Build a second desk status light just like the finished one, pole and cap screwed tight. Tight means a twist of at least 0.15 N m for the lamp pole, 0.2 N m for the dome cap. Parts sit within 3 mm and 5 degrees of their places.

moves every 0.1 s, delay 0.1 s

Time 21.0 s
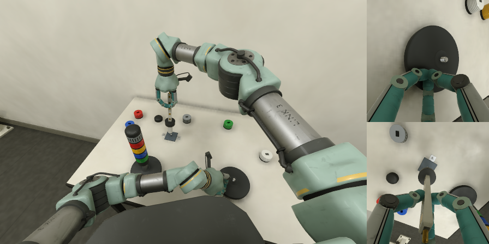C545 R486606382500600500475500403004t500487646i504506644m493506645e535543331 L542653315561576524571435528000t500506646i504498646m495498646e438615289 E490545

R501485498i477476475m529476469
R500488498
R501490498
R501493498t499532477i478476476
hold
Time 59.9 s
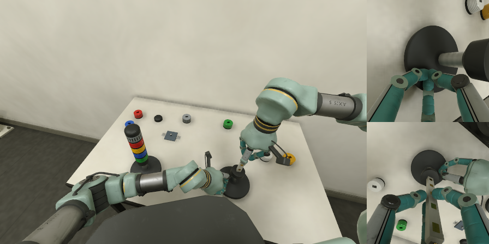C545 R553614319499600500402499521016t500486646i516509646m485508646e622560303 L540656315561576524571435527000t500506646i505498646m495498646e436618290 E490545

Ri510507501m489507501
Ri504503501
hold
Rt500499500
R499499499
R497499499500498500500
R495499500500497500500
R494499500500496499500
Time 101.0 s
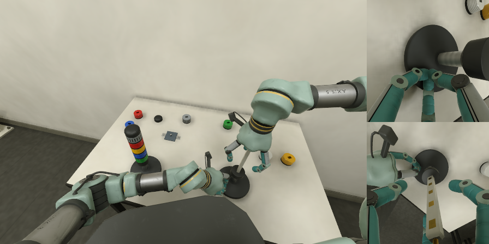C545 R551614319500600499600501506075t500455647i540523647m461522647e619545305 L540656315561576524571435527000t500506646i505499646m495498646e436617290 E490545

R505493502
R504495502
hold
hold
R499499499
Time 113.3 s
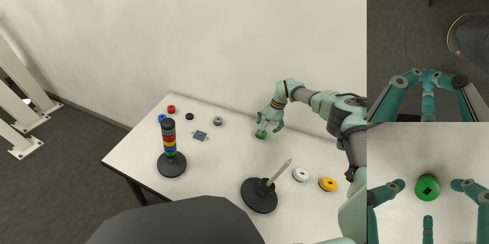C545 R604648379500600500526500403081t500451646i542524646m459524646e604566312 L387568281499600500598501517000t500506646i505498647m495498646e356538225 E490545

R499516499
R500511498501500500500
R500507498
hold
hold
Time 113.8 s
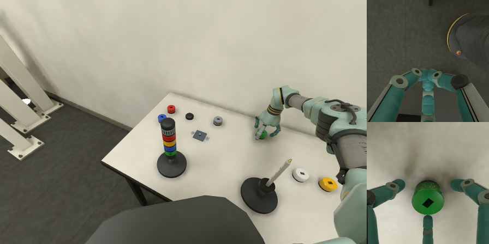C545 R604656379500600500526500403081t500451646i542524646m459524646e601571313 L387568281499600500598501517000t500506646i505498647m495498646e356538225 E490545

hold
Rt500504500i496498500m504498500
Rt500505500m504497500
Rt500505500i496498500m504497500
Rt500505500i496497500m504497500
Rt500505500i496497500m504498500
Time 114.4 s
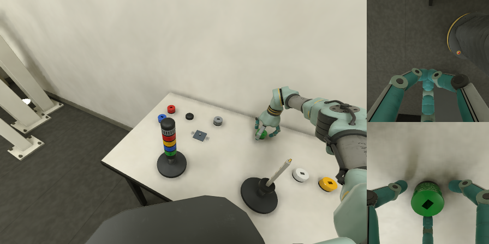C545 R604656379500600500526500403073t500456646i539522646m462522646e601571313 L387568281499600500598501518000t500506646i505498647m495498646e356538225 E490545

Rt500505500i496498500m504498500
Rt500505500i496498500m504498500
Rt500505500i496498500m504498500
Rt500505500i496498500m504498500
Rt500505500i496498500m504498500
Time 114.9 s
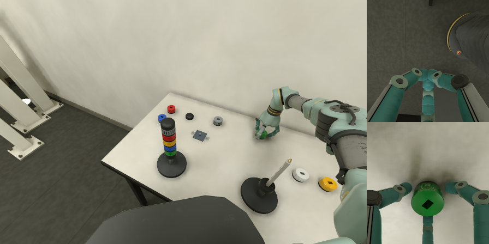C545 R604656379500600500526500403059t500464646i533519646m467519646e601571313 L387568281499600500598501517000t500506646i505498647m495498646e356538225 E490545

Rt500505500i496498500m504498500
Rt500505500i496498500m504498500
Rt500505500i496498500m504498500
Rt500499500i496498500m499500500
Rt500503499i496498499m504497499
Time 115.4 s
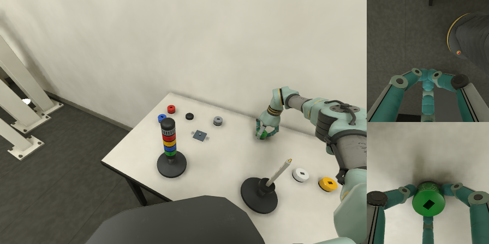C545 R604656379500600500526500403047t500470647i528516647m472517647e601571313 L387568281499600500598501517000t500506646i505498647m495498646e356538225 E490545

Rt500510496i489493495m513492495
Rt500517494i482489492m521488491
Rt500518493i479488491m522487490
Ri480488491
hold
R499497498
R500492498
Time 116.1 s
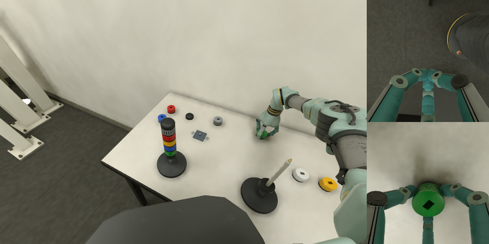C545 R604656379500600500526500403044t500471646i526515646m473516646e601571313 L387568281499600500598501517000t500506646i505498647m495498646e356538225 E490545

R501484498
R501473497
R500464495500499501500
R499456492499498501500
R497452489499496500500
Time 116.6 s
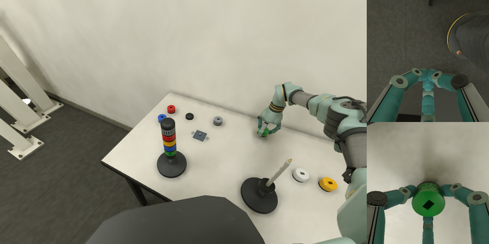C545 R604649379500600501526501404044t500471646i526515646m474516646e605566312 L387568281499600500598501517000t500506646i505498647m495498646e356538225 E490545

R495450485500495500500
R492451482500493500500
R491452480500492500500
R490453479499491500500
R491453478499491500500
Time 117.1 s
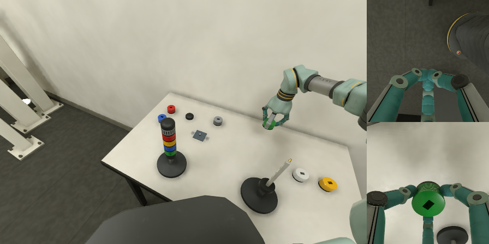C545 R601629373500600500534501406044t500471646i526515646m474516646e615554305 L387568281499600500598501518000t500506646i505498647m495498646e356538225 E490545

R491453476499491500500e514474483
R492454474500491500500
R491455472500491501500
R491457471500491501500
R489458471499491500500
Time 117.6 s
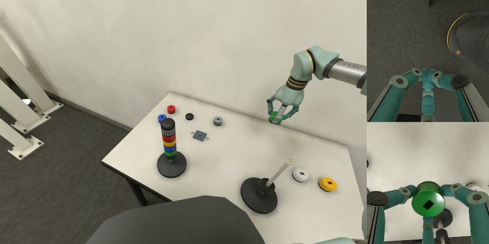C545 R598610363500600501546501411044t500471646i526515646m474516646e622544297 L387569281499600500598501518000t500506646i505498647m495498646e356538225 E490545

R489458470499491500500
R489460468499490500500
R489462466499490500500m520486490
R488465464500490500500
R487467462500489500500
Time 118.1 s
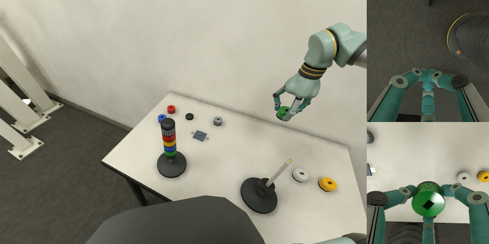C545 R593593350500600500558500419044t500471646i526515646m474516646e627538289 L387569281499600500598501518000t500506646i505498647m495498646e356538225 E490545

R485470460500489500500
R484473458499489500500
R484477457499489500500
R484480455499489500500
R483482454499489500500
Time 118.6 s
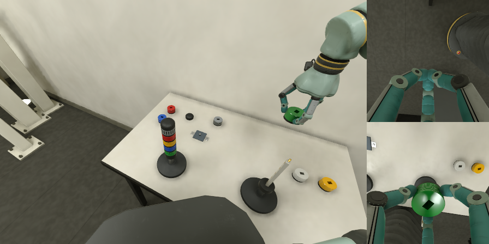C545 R587581334500600501571500429043t500471646i526515646m473515646e631535281 L387569281499600500598501517000t500506646i505498647m495498646e356538225 E490545

R482483452499489500500
R482485452499490500500
R483487454500490501500
R485490457499491501500
R487493464499492501500
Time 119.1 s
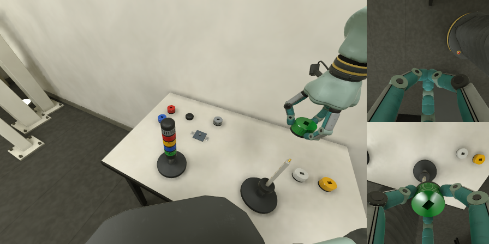C545 R580574314500600500581500441043t500471646i526515646m473515646e634535276 L387569281499600500598501517000t500506646i505498647m495498646e356538225 E490545

R489495471499494500500
R492497480
R495498487500498500500
R498498493
hold
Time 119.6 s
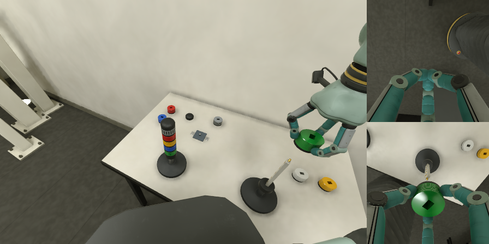C545 R575572303500600500586500448043t500471646i526515646m473515646e635535274 L387569282499600500598501517000t500506646i505498647m495498646e356538226 E490545

hold
hold
R500503500
R500508501
R500514501e501503499
R500519501
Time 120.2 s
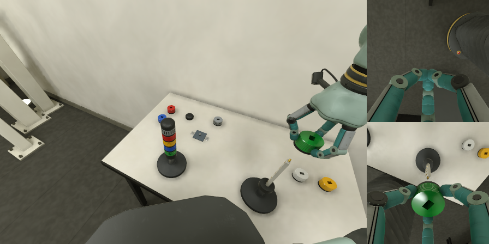C545 R575574302500600500586500449043t500471646i526515646m473515646e635536274 L387569282499600500598501517000t500506646i505498647m495498646e356538226 E490545

R499522500
R499525500
R500524500
R500523500
R500519499
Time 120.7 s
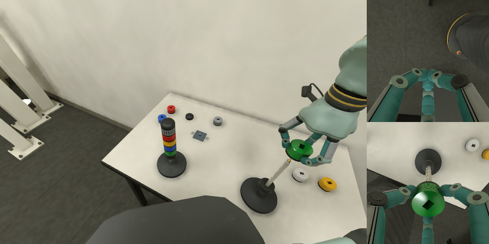C545 R575583303500600500586500449043t500471646i526515646m473515646e636539273 L387569282499600500598501517000t500506646i505498647m495498646e356538226 E490545

R500516498
R500512499
R500510500
R500508500
R500507500
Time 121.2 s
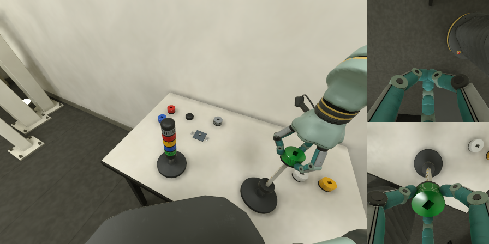C545 R574590303500600500586500449043t500471646i526515646m473515646e637542273 L387569282499600500598501517000t500506646i505498647m495498646e356538226 E490545

R500506499
R500506499
R500506499
R500505500
hold
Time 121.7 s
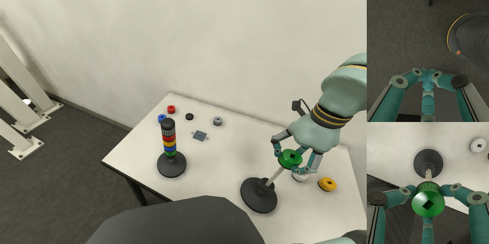C545 R574594303500600500586500449043t500471646i526515646m473515646e637543273 L387569282499600500598501517000t500506646i505498647m495498646e356538226 E490545

hold
hold
R500502499
R500505499
R500509499
R500511499
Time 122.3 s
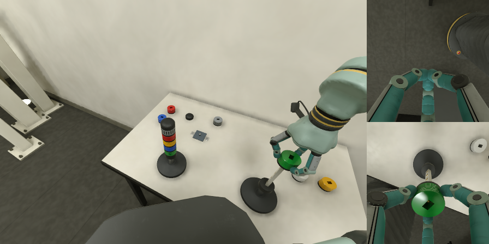C545 R574595303500600500586500449043t500471646i526515646m473515646e637543273 L387569282499600500598501518000t500506646i505498647m495498646e356538226 E490545

R500514499
R500517499
R500518500
R500519500
R500518500
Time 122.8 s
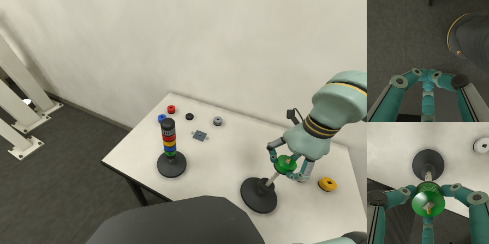C545 R574602303500600500586500449043t500472646i526515646m473515646e637546273 L387569282499600500598501517000t500506646i505498647m495498646e356538226 E490545

R500518499
R500517499
R500516499
R500513499i481487491m520485491
R500511499
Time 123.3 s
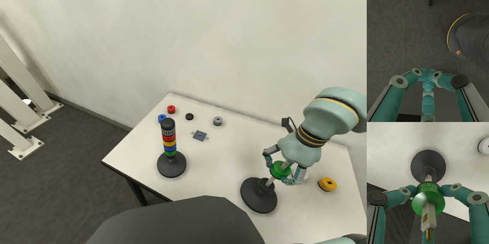C545 R575610303500600500586500449043t500472646i526515646m473516646e637548273 L387569282499600500598501517000t500506646i505498647m495498646e356538226 E490545

R500508499
R500505500
R500502500
hold
hold
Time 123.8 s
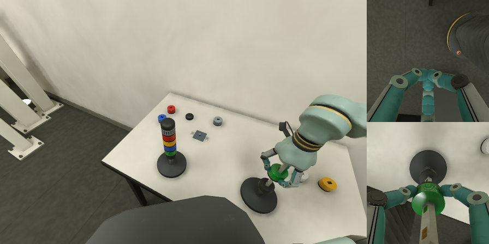C545 R575614303500600500586500449043t500472646i526515646m473515646e637549273 L387569282499600500598501517000t500506646i505498647m495498646e356538226 E490545

Rt500513495i486490494m515489493
Rt500505499i495496499m505496499
Rt500499500i501500500m499500500
Rt500498500i502501500m498501500
Rt500497500i503501500m498501500
Rt500496500i503502500m497501500
Rt500488500i510506500m490506500
Rt500484500i513507500m486508500
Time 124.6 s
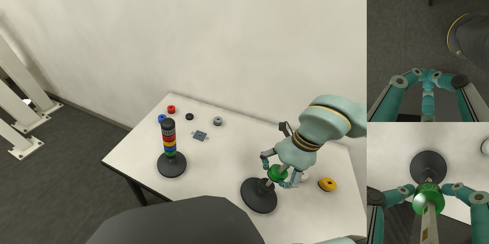C545 R575614304500600500586500449051t500468646i529517646m470518647e637549273 L387569282499600500598501518000t500506646i505498647m495498646e356538226 E490545

Rm490506500
Ri506503500
hold
hold
hold
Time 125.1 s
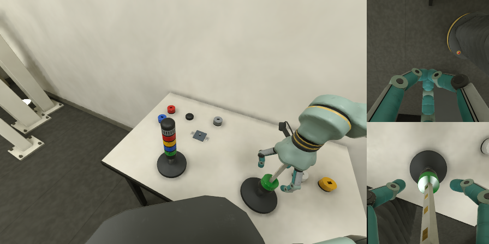C545 R575614303500600500586500449081t500452646i541524646m458524647e637549273 L387569282499600500598501517000t500506646i505498647m495498646e356538226 E490545

hold
R500492499
R500483499
R499470499
R499460498
R499451498e498483501
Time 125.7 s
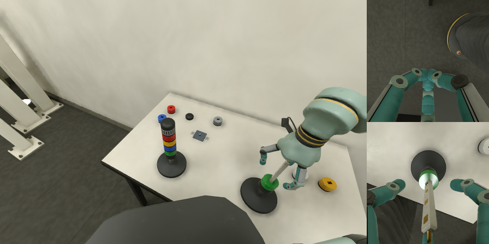C545 R574608303500600500586500449081t500452646i542524646m458525647e637548273 L387569282499600500598501518000t500506646i505498647m495498646e356538225 E490545

R502447498
R511448499499501500500
R522455499499503500500
R537472500499506500500
R549489500500509500500
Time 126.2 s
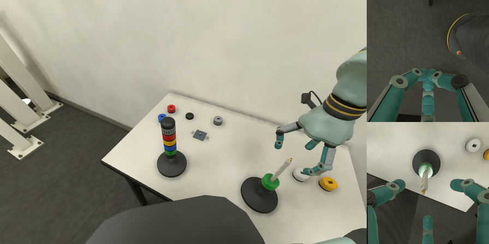C545 R579586303499600500585501447081t500452646i542524646m458525647e638542270 L387568282499600500598501517000t500506646i505498647m495498646e356537226 E490545

R556502501500512499500
R558508501500513499500
R557510502500513499500
R555512502500513499500
R554514504500513499500e504510471
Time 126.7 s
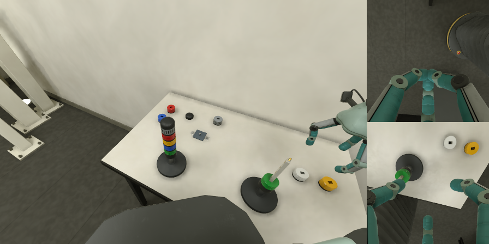C545 R601587304498600500575501433081t500452646i542524646m458525647e642554256 L387568282499600500598501517000t500506646i505498647m495498646e356538226 E490545

R553517505500513498500
R552522507500512498500
R550529507500511499500
R547535507500510499500
R544539506500510499500
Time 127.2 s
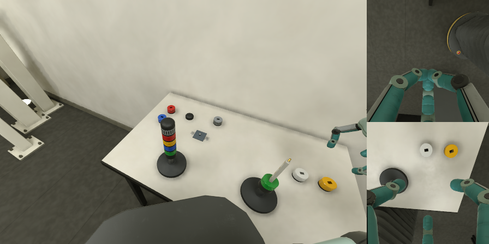C545 R625599308499600499560500420081t500452646i542524646m458525647e644560243 L387569282499600500598501517000t500506646i505498647m495498646e356538226 E490545

R541541506501509499500
R538543505501509499500
R534545505501508499500
R529547505501508499500
R523548503501507500500e499510502
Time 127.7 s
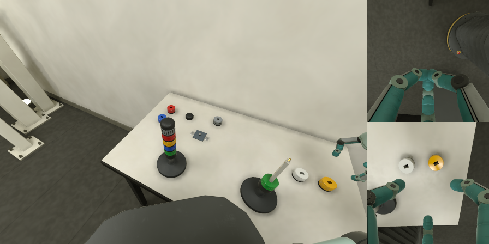C545 R640616310499600499550500414081t500452646i542524646m458525647e643563241 L387568282499600500598501517000t500506646i505498647m495498646e356538226 E490545

R519546501501506500500
R514539500500504500500
R510530500500503499500
R506520501e500496506
R503513500
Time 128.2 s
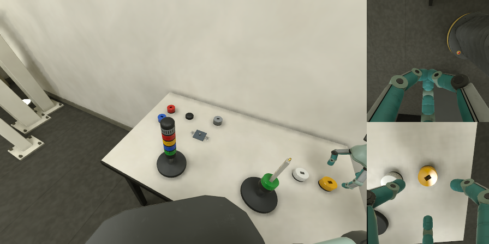C545 R647633311500600499544499410081t500452646i542524646m458525647e643565242 L387568282499600500598501517000t500506646i505498647m495498646e356538226 E490545

R501506500501501500500
hold
hold
hold
R500502499e500496503
R500507500
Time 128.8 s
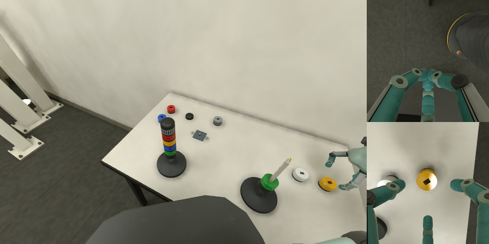C545 R648637311500600500543500410081t500452646i542524646m458525647e643565243 L387568282499600500598501517000t500506646i505498647m495498646e356538226 E490545

R500514500e501491508
R500519500
R500524500500500499500e500491512
R500525501
R500526500e500488517
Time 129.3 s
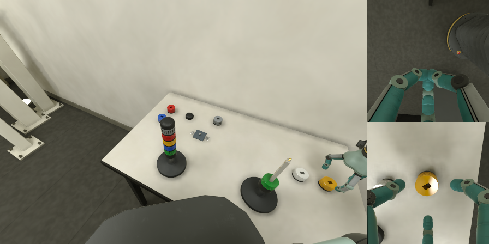C545 R648643312500600500543500410081t500452646i542524646m458525647e643562245 L387568282499600500598501517000t500506646i505498647m495498646e356538226 E490545

R499526499
R499522498
R499516499
R500510499e499494511
R500507499
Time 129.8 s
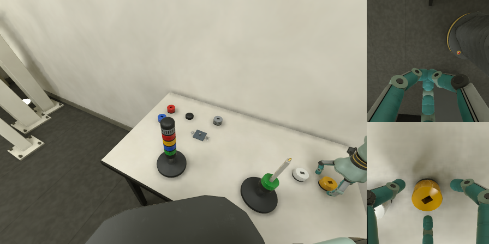C545 R648653312500600500543499410081t500452646i542524646m458525647e643559252 L387568282499600500598501517000t500506646i505498647m495498646e356538226 E490545

hold
hold
hold
hold
Rt500505500i496498500m504497500
hold
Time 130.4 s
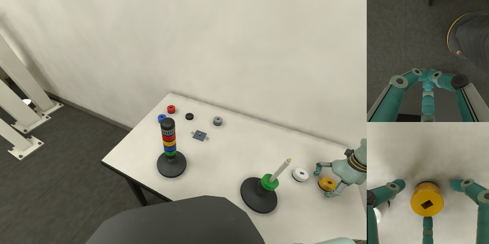C545 R648656312500600500543500410081t500452646i542524646m458525647e642558254 L387568282499600500598501517000t500506646i505498647m495498646e356538226 E490545

Rt500505500i496498500m504498500
Rt500505500i496498500m504498500
Rt500505500i496497500m504498500
Rt500505500i496497500m504498500
Rt500505500i496498500m504498500
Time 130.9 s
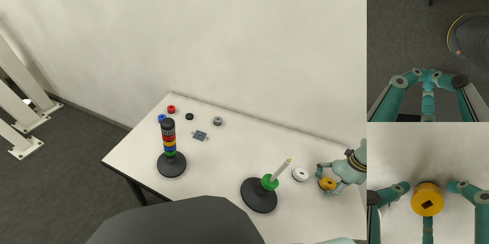C545 R648656312500600500543500410066t500460646i536520647m464521647e642558254 L387568282499600500598501518000t500506646i505498647m495498646e356538226 E490545

Rt500505500i496498500m504498500
Rt500505500i496498500m504497500
Rt500505500i496498500m504497500
Rt500505500i496498500m505497500
Rt500505500i496498500m505498500
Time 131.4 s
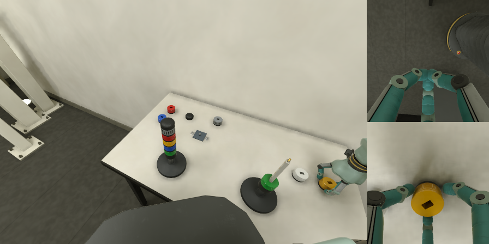C545 R648656312500600500543500410052t500468646i530517647m469517647e642558254 L387568282499600500598501517000t500506646i505498647m495498646e356538226 E490545

Rt500505500i496497500m505498500
Rt500499500i496497500m500500499
Rt500503499i496497499m505496499
Rt500511496i488493495m514491495
Rt500518493i481489491m522488491
Rt500519493i479489490m523487490
